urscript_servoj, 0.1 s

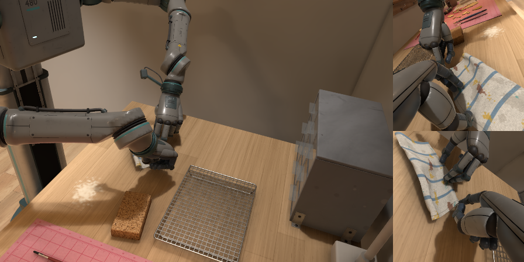R joints 63 37 111 79 -64 -81 -29, 569 -88 12, -1 -9 -100, 9 99 -9, 0, tips 33 78 95, 29 110 116, 5 29 75, -8 26 68, -19 29 64. L joints 84 52 74 108 -81 -35 16, 488 34 16, -15 -19 -97, -65 76 -5, 46, tips 16 -17 122, 23 -78 123, 6 -79 123, -9 -31 78, -19 -32 70. Torso joints 729. Camera 928 -561 603, -37 71 -60, 85 52 9
servoj([1.0967, 0.6481, 1.9328, 1.3736, -1.1185, -1.4087, -0.5079]) # right
rq_move(255) # right
set_thumb([0.033, 0.078, 0.095]) # right
set_index([0.029, 0.110, 0.116]) # right
set_middle([0.005, 0.029, 0.075]) # right
set_ring([-0.008, 0.026, 0.068]) # right
set_little([-0.019, 0.029, 0.064]) # right
servoj([1.4703, 0.8990, 1.2927, 1.8832, -1.4128, -0.6173, 0.2759]) # left
rq_move(128) # left
set_thumb([0.016, -0.017, 0.122]) # left
set_index([0.023, -0.078, 0.123]) # left
set_middle([0.006, -0.079, 0.123]) # left
set_ring([-0.009, -0.031, 0.078]) # left
set_little([-0.019, -0.032, 0.070]) # left
set_torso([0.729])

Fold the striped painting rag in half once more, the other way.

servoj([1.0982, 0.6435, 1.9280, 1.3683, -1.1247, -1.4109, -0.5053]) # right
set_thumb([0.033, 0.079, 0.095]) # right
set_index([0.029, 0.109, 0.116]) # right
set_middle([0.005, 0.029, 0.074]) # right
set_ring([-0.009, 0.026, 0.069]) # right
set_little([-0.018, 0.029, 0.064]) # right
servoj([1.4660, 0.8985, 1.2922, 1.8793, -1.4115, -0.6141, 0.2696]) # left
rq_move(158) # left
set_thumb([0.016, -0.028, 0.120]) # left
set_index([0.023, -0.072, 0.123]) # left
set_middle([0.006, -0.075, 0.122]) # left
set_ring([-0.008, -0.030, 0.074]) # left
set_little([-0.018, -0.031, 0.067]) # left
